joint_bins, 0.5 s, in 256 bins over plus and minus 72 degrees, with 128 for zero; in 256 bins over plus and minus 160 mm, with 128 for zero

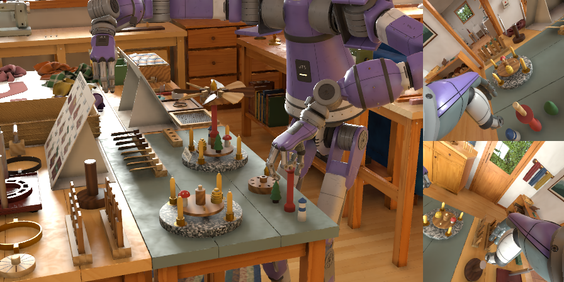R joints 109 53 -85 76 104 -61 -25, 597 -255 328, 0 0 -100, 71 70 1, 27, tips 15 26 125, 23 68 125, 6 68 125, -10 40 66. L joints 78 70 -89 126 35 -45 48, 409 199 134, 1 1 -100, -90 44 0, 46, tips 15 -16 124, 24 -77 125, 6 -78 125, -10 -41 66. Torso joints 482. Base. Camera 1581 1000 701, -70 -63 -32, -67 75 -2

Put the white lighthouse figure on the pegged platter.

128 128 128 128 128 128 128 72 128 128 128 128 128 128 128 128 128 128 128 128 118 133 124 119 124 148 119 121 128 128 128 128 128 128 128 128 128 128 128 128 128 128 128 128
